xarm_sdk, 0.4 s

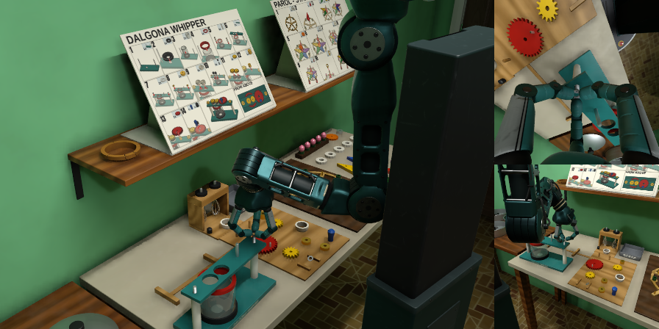R 297 86 945, 0 0 -100, -64 77 0, 10, tips 0 -13 136, 12 7 136, -11 7 136. Base. Camera -524 797 1698, 68 -57 -45, -64 -77 0
arm.set_servo_cartesian([297.3, 85.8, 945.2, -180.0, 0.0, -140.1])
arm.set_gripper_position(58)
arm.move_thumb(0.0, -13.4, 136.0)
arm.move_index(11.6, 6.7, 136.2)
arm.move_middle(-11.4, 6.6, 136.0)
base.move(0.0, 0.0, 0.0)

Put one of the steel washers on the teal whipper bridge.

arm.set_servo_cartesian([296.3, 85.1, 938.7, -180.0, 0.0, -140.1])
arm.set_gripper_position(0)
arm.move_thumb(0.0, -10.8, 133.9)
arm.move_index(8.6, 3.7, 133.8)
arm.move_middle(-8.4, 3.6, 133.9)
